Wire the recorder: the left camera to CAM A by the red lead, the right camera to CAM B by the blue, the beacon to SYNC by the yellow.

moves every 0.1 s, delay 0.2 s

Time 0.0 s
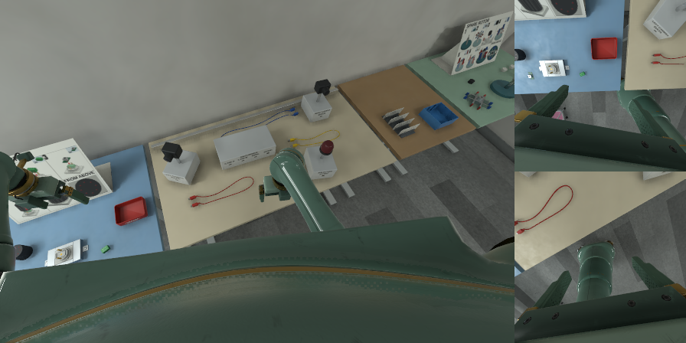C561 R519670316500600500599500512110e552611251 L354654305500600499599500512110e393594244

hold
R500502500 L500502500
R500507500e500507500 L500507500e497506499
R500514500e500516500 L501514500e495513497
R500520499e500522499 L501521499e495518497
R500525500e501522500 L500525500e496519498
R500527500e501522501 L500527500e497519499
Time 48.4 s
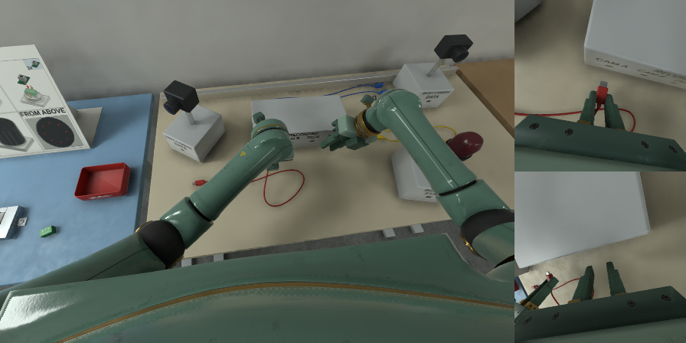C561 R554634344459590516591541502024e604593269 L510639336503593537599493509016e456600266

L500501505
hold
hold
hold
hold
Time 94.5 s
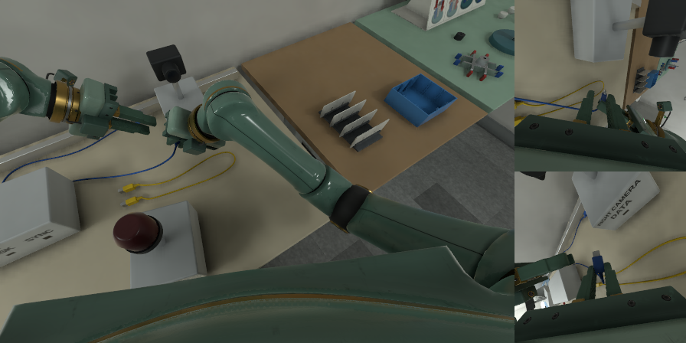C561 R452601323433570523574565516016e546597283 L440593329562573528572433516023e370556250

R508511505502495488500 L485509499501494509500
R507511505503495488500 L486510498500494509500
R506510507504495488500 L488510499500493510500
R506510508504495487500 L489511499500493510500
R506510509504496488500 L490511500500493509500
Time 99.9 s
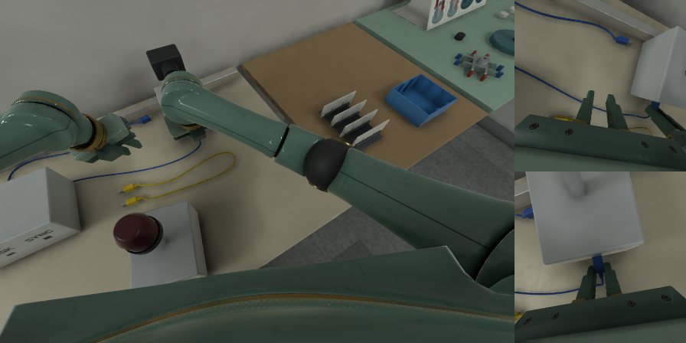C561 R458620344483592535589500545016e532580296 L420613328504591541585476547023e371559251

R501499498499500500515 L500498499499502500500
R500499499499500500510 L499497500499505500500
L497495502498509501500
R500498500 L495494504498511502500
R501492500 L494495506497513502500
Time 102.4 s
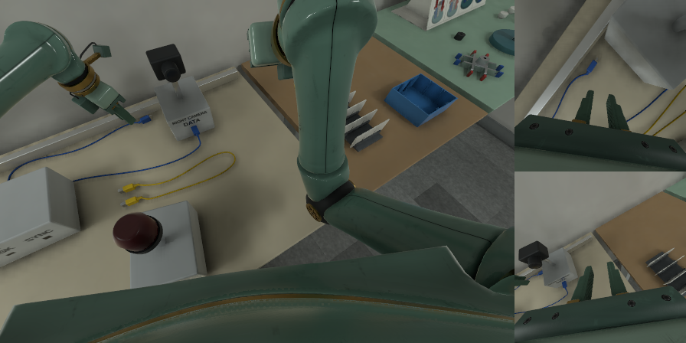C561 R510560345487565575599501517026e535592285 L412610351511598514583498444025e384558273

R537486505502503499500 L504506518501514504500
R521492502 L502504512501509503500
R507497500
hold
hold
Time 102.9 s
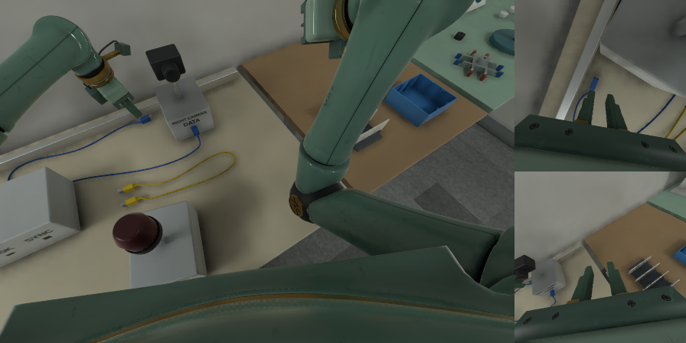C561 R527553347489562578599501513026e526588284 L414614360508599512570503428021e392559281

hold
hold
L501500502500501500500
L501500504500503501500
L503501506501505501500
L504503507501506501500
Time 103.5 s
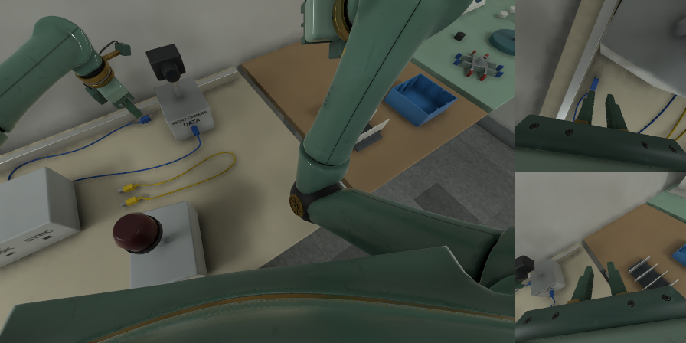C561 R527553347490562578599500513026e527588285 L414614360508599513569504428021e393559281

L505506508501507501500
L504509510501508502500
L503514510501506502500
L503518509
L502519505
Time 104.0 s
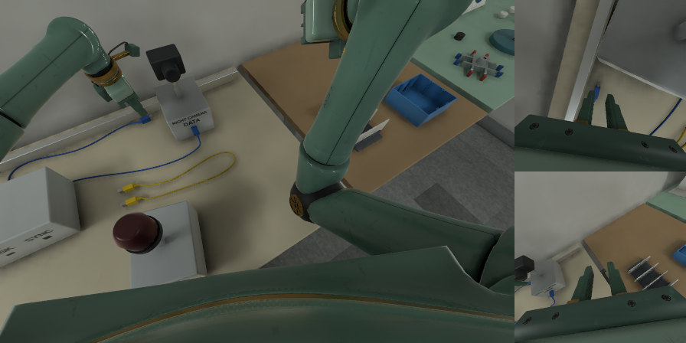C561 R527553347490562578599500513026e527588285 L416616364507599513560506420021e398560285

L502517502
L501513501
L501509500500501500500
hold
L500501499
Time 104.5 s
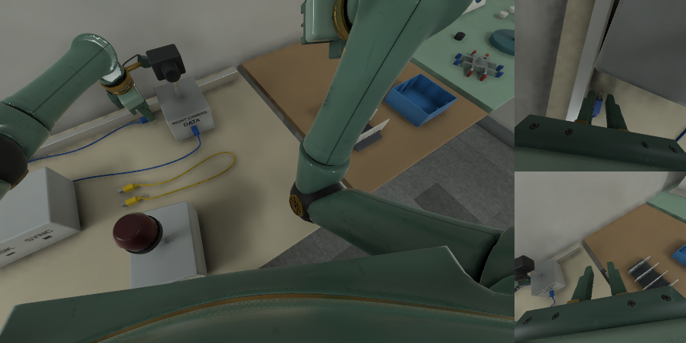C561 R527553347490562578599500513026e527588285 L417625367507599513558507419021e404563287

hold
hold
L500500500500500500479
hold
hold
hold
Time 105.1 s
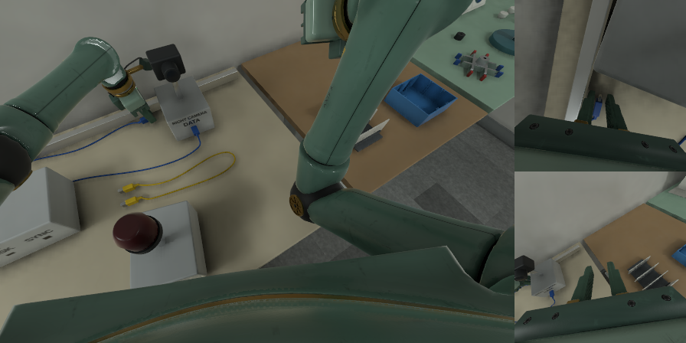C561 R527553347490562578599500513026e527588285 L417627367507599513558506419021e404563287

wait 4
L501498499
hold
hold
hold
L499493500
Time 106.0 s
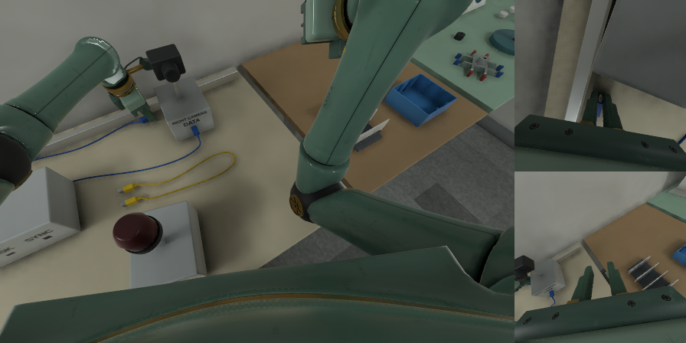C561 R527553347490562578599500513026e527588285 L417627367507599513558507419011e404563287

L499485499
L500476495
L500470489500499500500
L499471479500498500500
L497477470499497499500e469492479
L494484464498495498500
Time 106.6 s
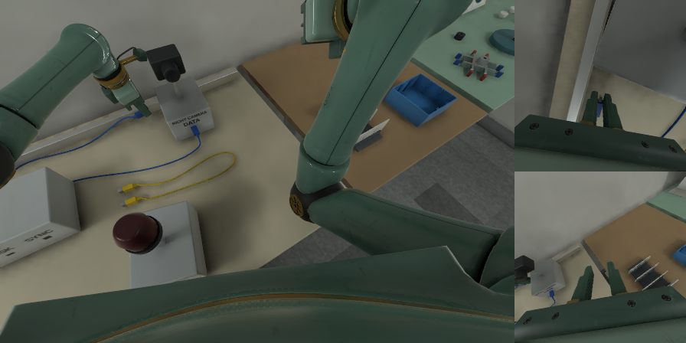C561 R527553347490562578599500513026e527588284 L417618365507599514558507419011e399561285

L493488461497494498500
L493491459497494498500
L493492458497494498500
L494495456497493498500
L496497454497493498500
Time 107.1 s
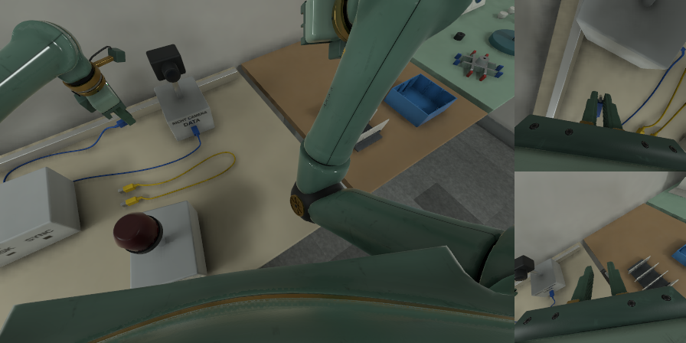C561 R527554347490562578599500513026e527588285 L414609347507599513565505424011e383558272

L499498454498493498500
L501498455498493498500
L502500456497493498500
L503501457497493498500
L504501458498493498500
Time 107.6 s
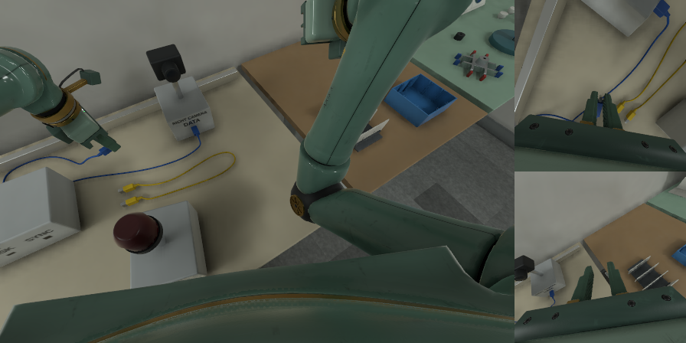C561 R527554347490562578599500513026e527588285 L412607324509599511574501433011e371554254

L504501458498492498500
L504502458498492498500
L503502457498491498500
L502502458498490497500
L499501460498490496500
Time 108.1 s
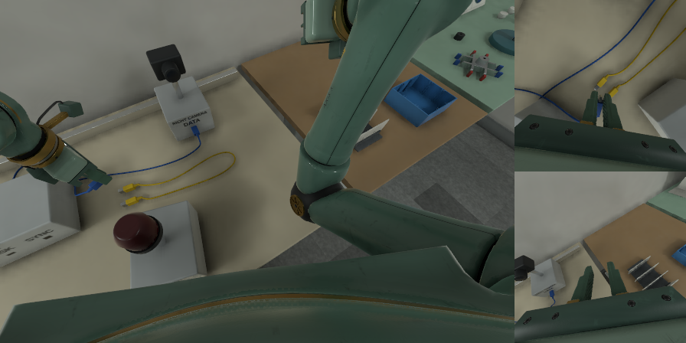C561 R527554347490562578599500513026e527588285 L414608302510599510583497444011e365547238

L492500461497489495500
L486498462497487494500
L481497465497487492500
L478497469497488491500
L475498471496488490500e511468463
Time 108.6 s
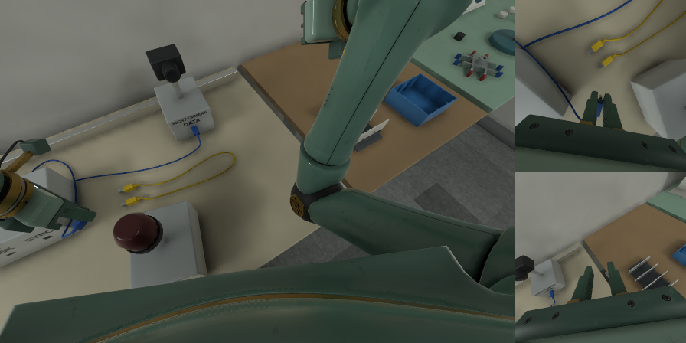C561 R527554347490562578599500513026e527588285 L411608281515598509592489462011e362533219

L474498473497489490500
L476499477498490490500
L479500480498491491500
L484500486498493493500
R501500500 L488499492499495495500
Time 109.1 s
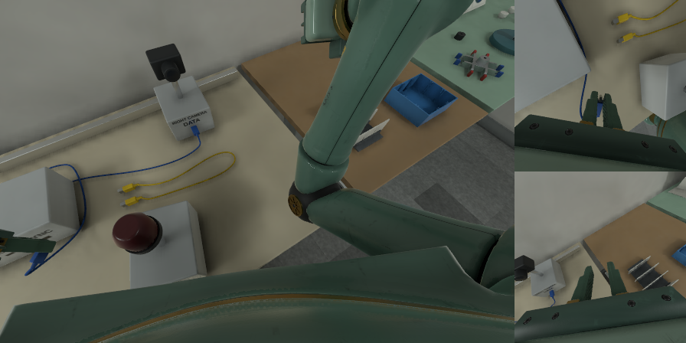C561 R527553347490562578599500513026e526588285 L398607266531595509594471483011e368517200

L494499496
hold
L500500499
hold
hold
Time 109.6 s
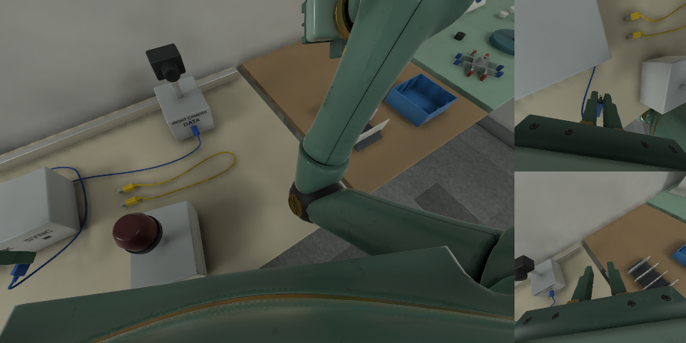C561 R527553347490562578599500513026e526588285 L393607262538592510592463491011e370514196

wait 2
L501500501 B499500500
L501500502 B498501500
L502500503 B497502500
L502500504 B496503500
L503499506 B494504500
L504499507 B493504500
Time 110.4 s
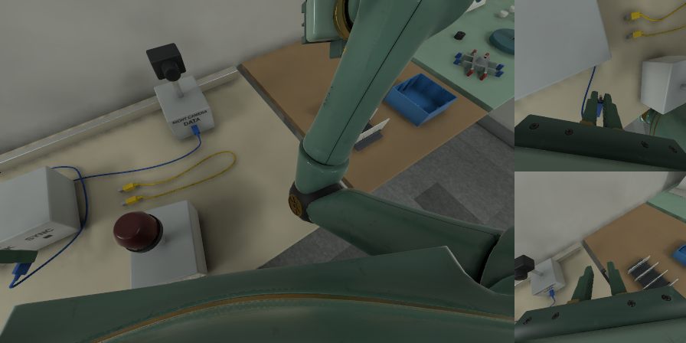C561 R527553347490562578599500513026e526588284 L393607263538592510593463491011e370515197

L504499508 B493505500
L505499509 B492506500
L504500510 B491506500
L505500510 B490506500
L506499511 B489507500
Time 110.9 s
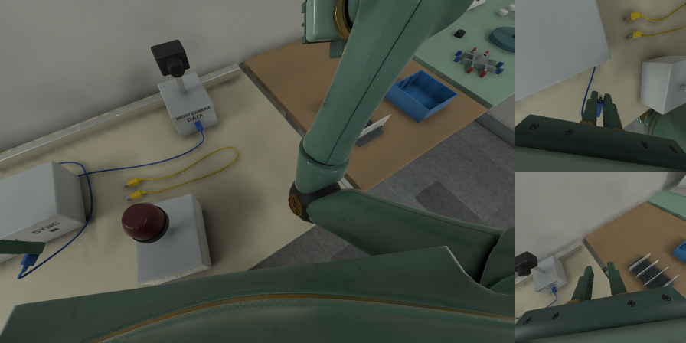C561 R527553347490562578599500513026e526588284 L395607267538592510593463491011e368517200

L506499513 B488508500
L506500513 B487508500
L507500514 B487508500
L508499514 B487508500
L508499515 B486509500
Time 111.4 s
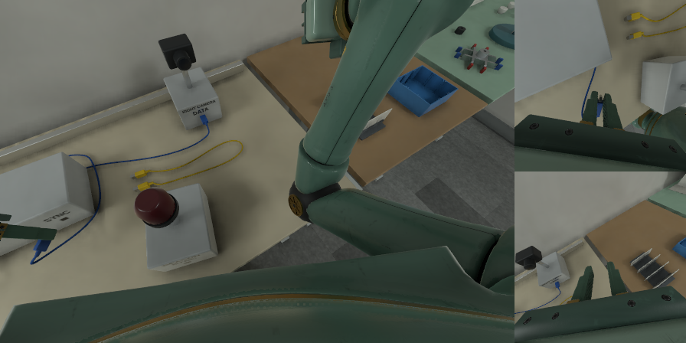C561 R527553347490562578599500513026e526588284 L398607273538592509592463491011e366520205

L507500515 B485509500
L507500515 B485510500
L507499515 B486510500
L508499516 B486509500
L508500516 B485509500
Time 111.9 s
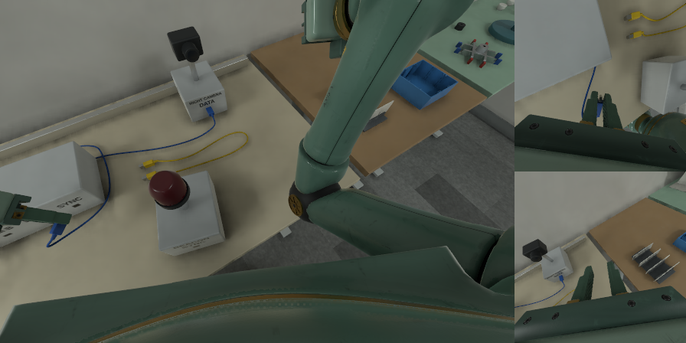C561 R527553347490562578599500513026e526588285 L402607281538592510593463491011e364526212

L508500515 B485509500
L507499515 B486509500
L507499515 B486509500
L507500515 B486509500
L507499513 B487509500
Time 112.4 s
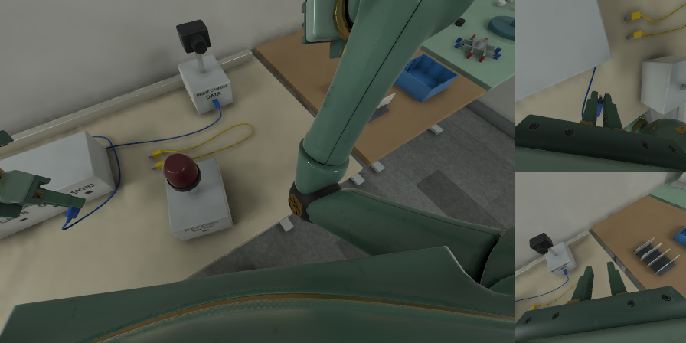C561 R527553347490562578599500513026e526588285 L406607290538592510593463491011e363533219

L507499513 B488508500
L506500513 B488508500
L506500512 B488507500
L505499511 B489507500
L505499510 B490506500
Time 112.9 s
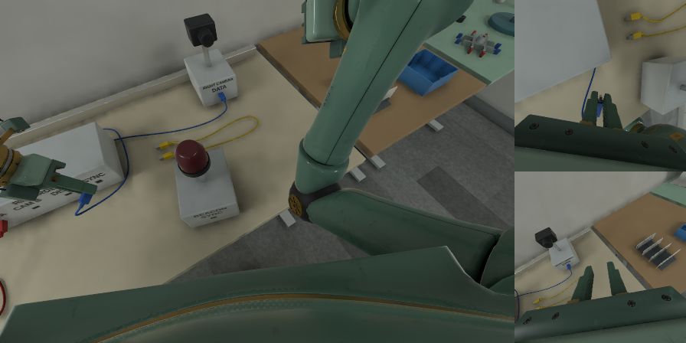C561 R527553347490562578599500513026e526588284 L409607296538592510592463491011e362539225

L505500510 B491506500
L505500508 B492505500
L503499506 B493504500
L503499506 B495504500
L503500505 B496503500
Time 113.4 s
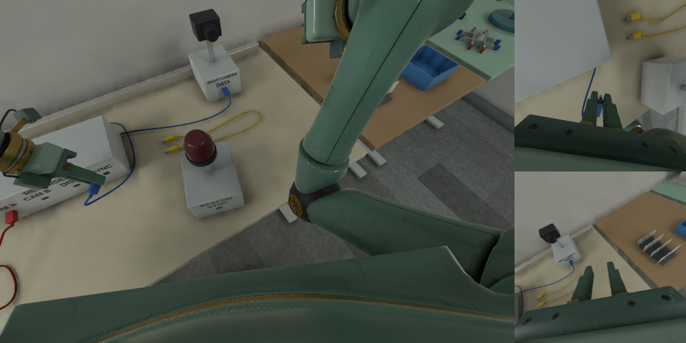C561 R527553347490562578599500513026e526588284 L412607302538592510593463491011e363543231

L502500504e500499504 B496502500
L502499502 B497502500
hold
L501500500
L502500499
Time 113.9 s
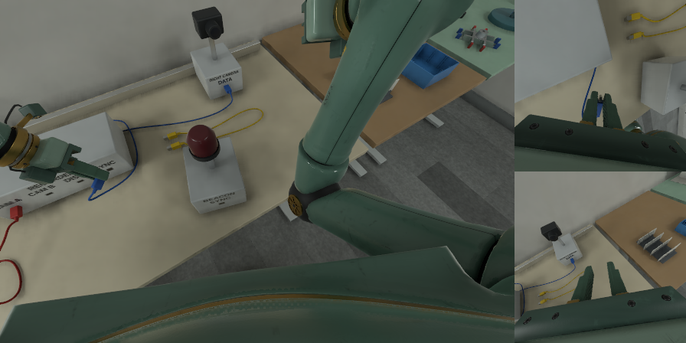C561 R527553347490562578599500513026e526588285 L413607305537592510593463491011e363544234

L504500499 B499501500
L503499500 B499502500
L503499501 B499503501
L504500502 B499504501
L505500502 B499504500
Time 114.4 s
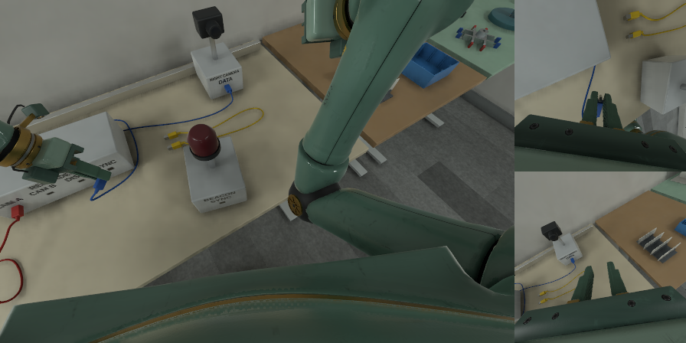C561 R527553347490562578599500513026e526588285 L414607305537592510593463491011e363544234

L505499502 B498505500
L506499503 B498506501
L507500503 B498507501
L508500504 B497507501
L509499504 B497507501
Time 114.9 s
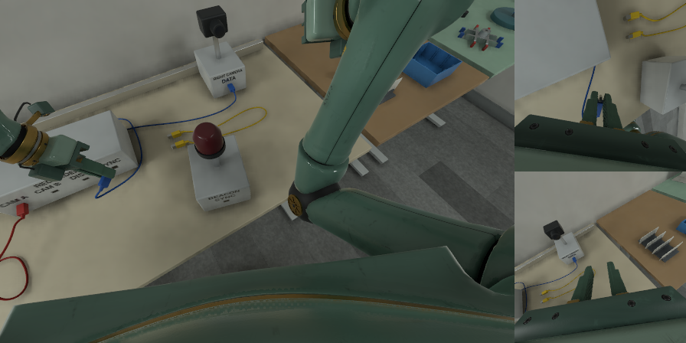C561 R527553347490562578599500513026e526588285 L417607306537592510593463491011e364546236

L510499504 B497508501
L510500505 B496509501
L509500506 B496510501
L511499506 B496511502
L512499506 B496511502
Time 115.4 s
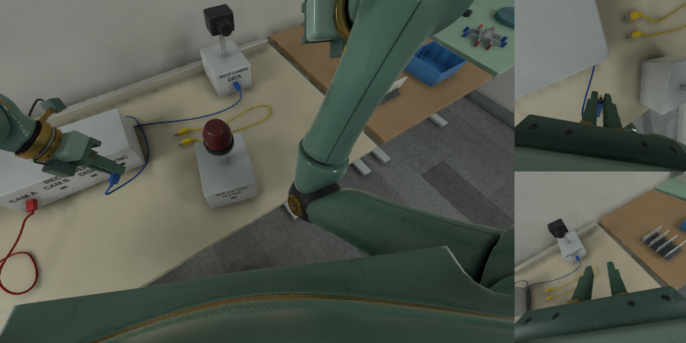C561 R527553347490562578599500513026e526588284 L422607308538592510593463491011e365548240

L513500506500501500500 B496511501
L513499506 B496512501
L514499507 B495513502
L514499507 B495513502
L515500506 B495513502
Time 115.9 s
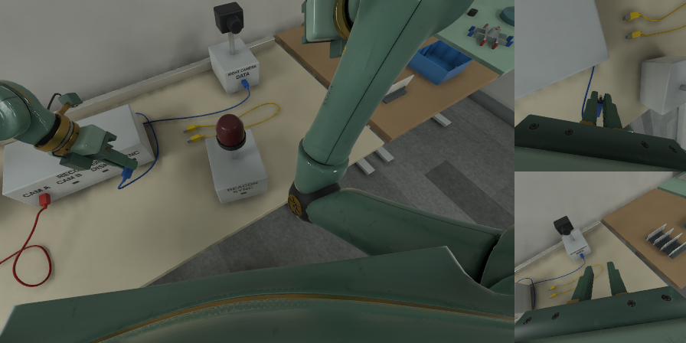C561 R527553347490562578599500513026e526588284 L428607312537592509593463490011e367551246

L516500507 B495514502
L516500508 B495514502
L515499508 B495515502
L516499508501501499500 B494515502
L517499508 B494515502
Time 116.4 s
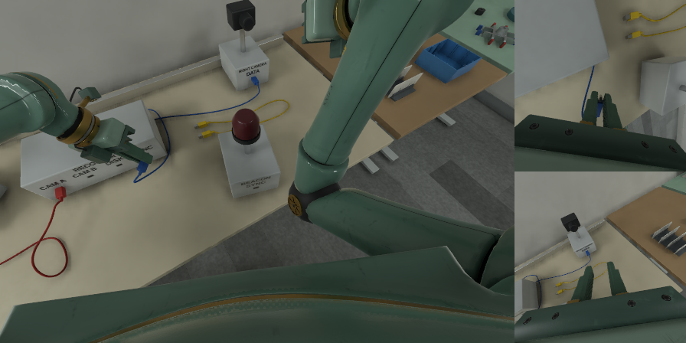C561 R527553347490562578599500513026e526588284 L436607316537592509593463490011e371554253

L518499508500501500500 B494516502
L518499509 B494516502
L517500508 B494516502
L518500508 B494516502
L519499508 B494517502
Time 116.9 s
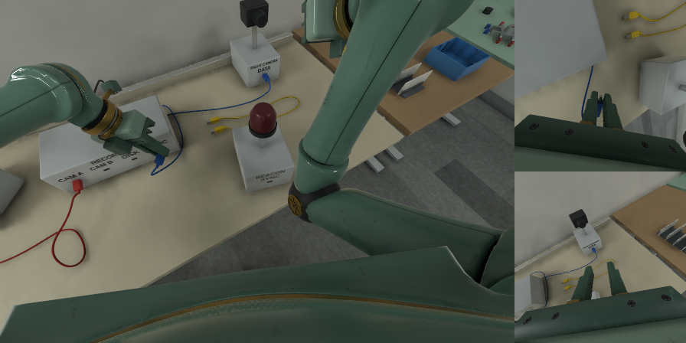C561 R527553347490562578599500513026e526588284 L445607321538592509592463488011e376557262

L518499509 B494517502
L518499509 B494517502
L519499509500501500500 B494517502
L519499508 B494517502
L518500508 B494517502
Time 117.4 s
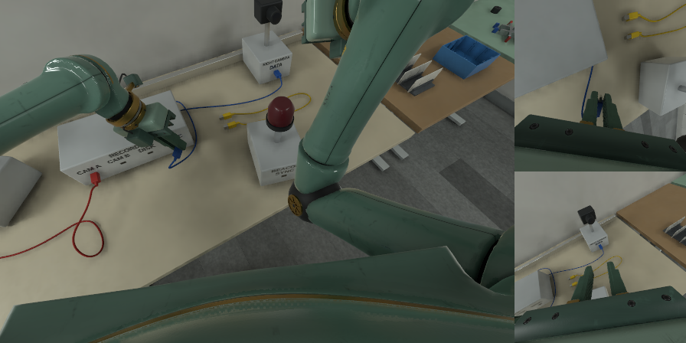C561 R527553347490562578599500513026e526588284 L454607325538592509592463489011e382559270

L518499509 B494517502
L519499509 B493517503
L519499508501501500500 B493516503
L518500508 B494516502
L518499508 B494517502
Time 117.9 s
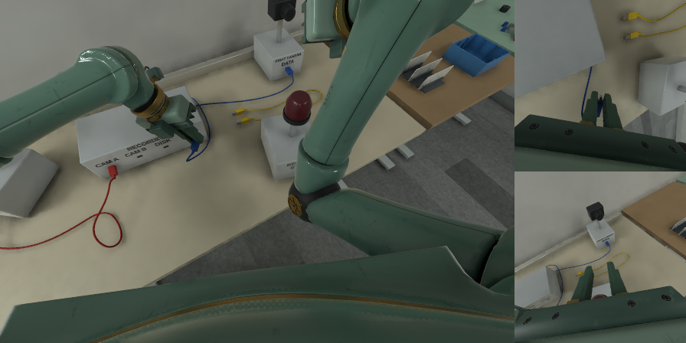C561 R527553347490562578599500513026e525588284 L463607330538592508592463488011e388560277

L518499508 B494517502
L517499508 B494516502
L518499508 B494515502
L518500508500501500500 B494515502
L516500507 B495515502
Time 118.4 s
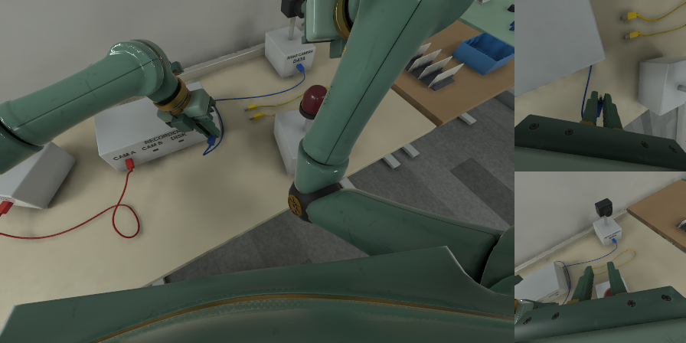C561 R527553347490562578599500513026e525588284 L473607334538592508592463487011e397561283

L515499507 B495515502
L516499507 B495515502
L516499506 B495514502
L515499506 B495513502
L514500506 B495513502
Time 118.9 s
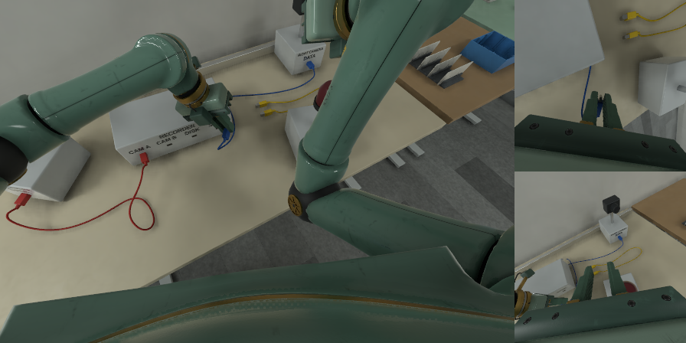C561 R527553347490562578599500513026e526588284 L483607339538592508592463486011e406561289

L514500506 B495513501
L514499506 B495512501
L512499505500501500500 B496511502
L512499505 B496511502
L511499505 B496510501
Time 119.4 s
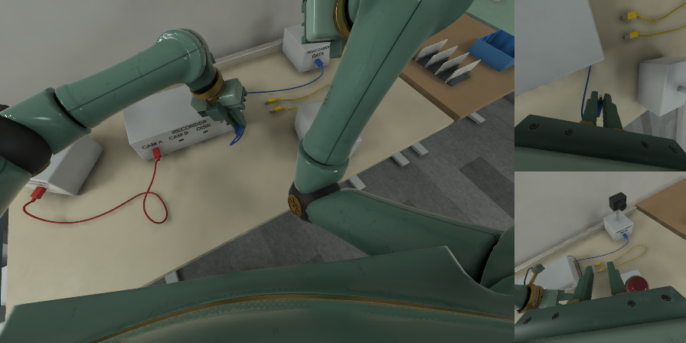C561 R527553347490562578599500513026e526588284 L490607342538592508592463486011e413561293

L511499504 B497510501
L511499504 B497509501
L509500504 B497508501
L509500503 B497508501
L508499503 B497507501
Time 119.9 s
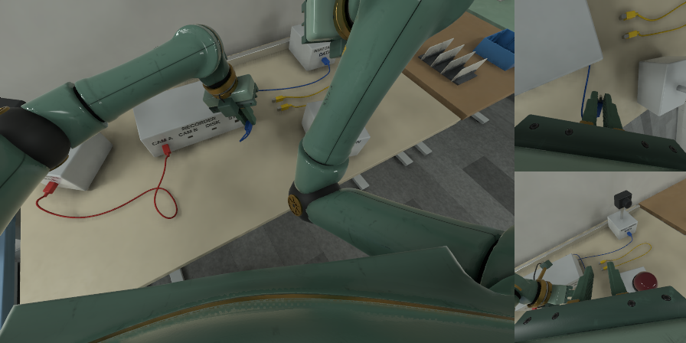C561 R527553347490562578599500513026e526588284 L496607345538592507592463485011e419560295

L506499503 B498506501
L507499502 B498506501
L506500502 B498505501
L504500502 B498504500
L504499501 B499503500
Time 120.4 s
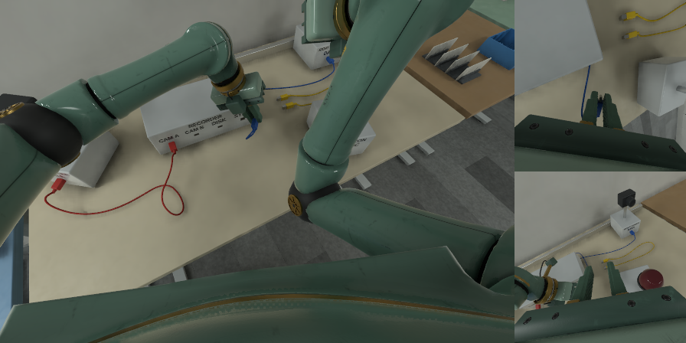C561 R527553347490562578599500513026e526588284 L500607347538592507592463485011e423560296

L503499501 B499503500
L502499501
B500501500
hold
L501500500
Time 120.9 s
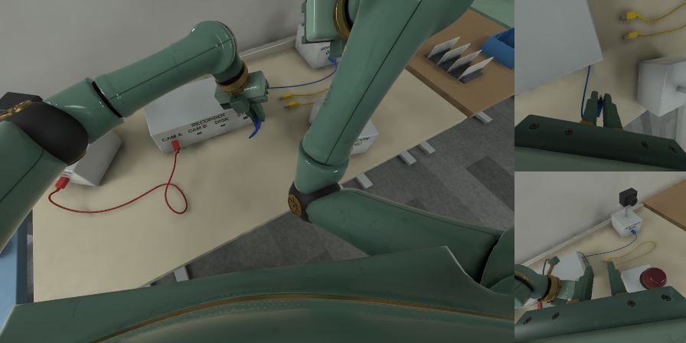C561 R527553347490562578599500513026e526588284 L502607347538592507592463485011e426560297

hold
hold
L497499497500498498500
L492498495499496497500
L485496492499494494500
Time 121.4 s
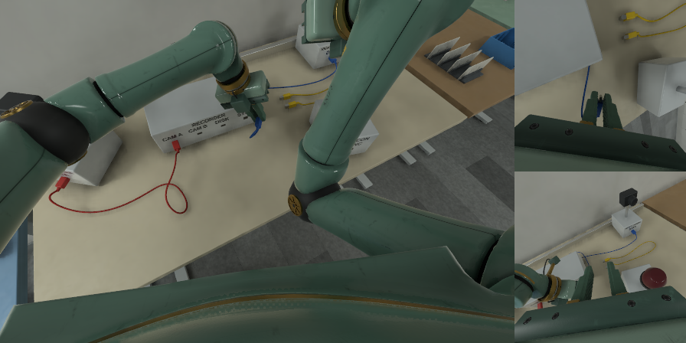C561 R527553347490562578599500513026e526588284 L502607347538592507592463485011e426560297

L481495490499493492500
L478496488499492491500
L477497486499491491500
L475496486500490490500
L475495485500490490500
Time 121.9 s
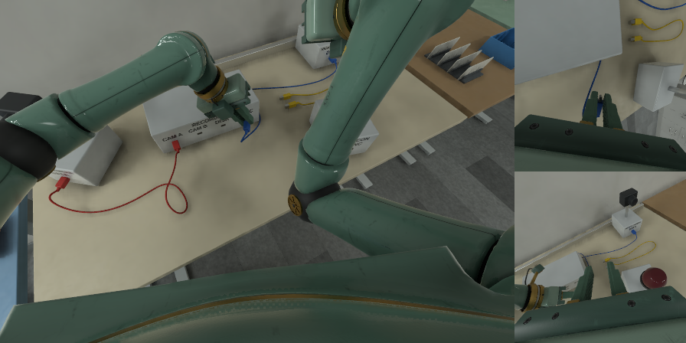C561 R527553347490562578599500513026e526588284 L493605343548587512587452497011e413563292

L475494486500490490500
L476495487501490490500
L477496488501491490500
L480496489501492491500
L485496492501494494500
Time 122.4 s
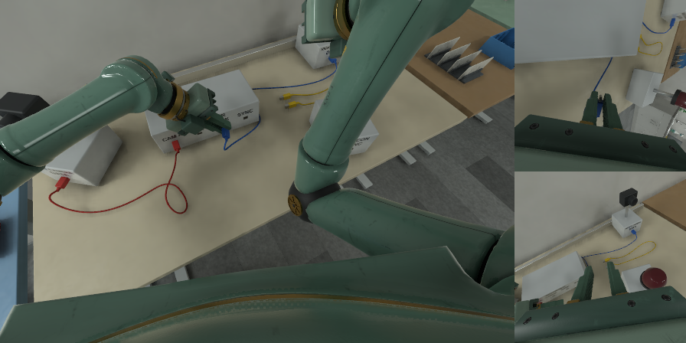C561 R527553347490562578599500513026e526588284 L481603336559578522578438511011e394568277

L489497495501495496500
L494498497
hold
hold
L500500500
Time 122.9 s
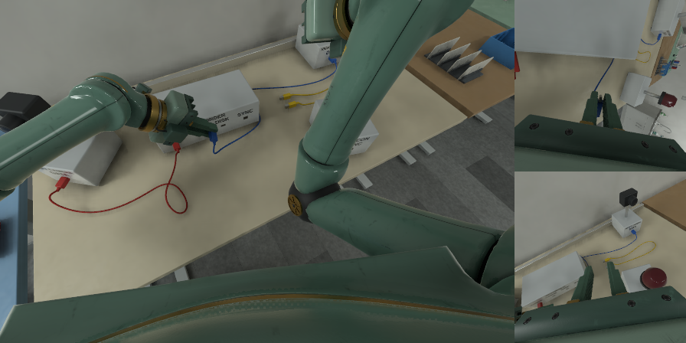C561 R527553347490562578599500513026e526588284 L474602332564571530569430518011e385569267

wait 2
R499499500
R494497501502499501500
R485492503504496504500
R474489504506493506500e516502508
R463488504507490508500e524503511
R453490501506488511500e531504513
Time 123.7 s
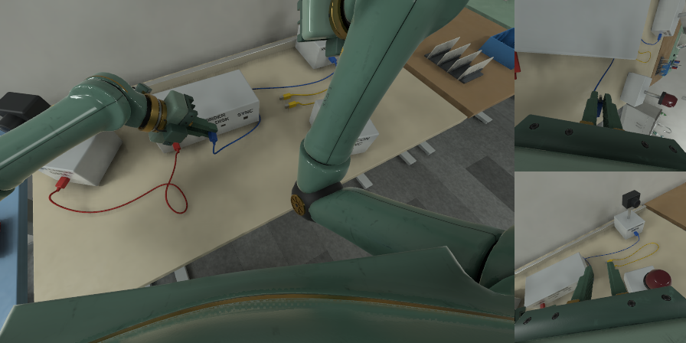C561 R524552348487560579599502515026e528588285 L474602333564571530569430518011e385569267

R445496495503485512500e537502515
R442506488499482513500e543501515
R442519482494481513500e548500514
R446532476488481513500e552498513
R456544472483483512500e553495510
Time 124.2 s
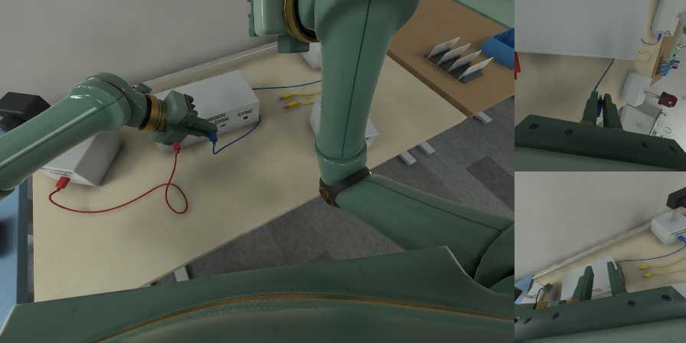C561 R499549347459550577591518537026e544589292 L474602333564571530569430518011e385569267

R468552470478487511500e554492507
R481556470474491510500e551490505
R492554472472495509500e548488502
R501550477472498507500e542487500
R506542481475501505500e536487499
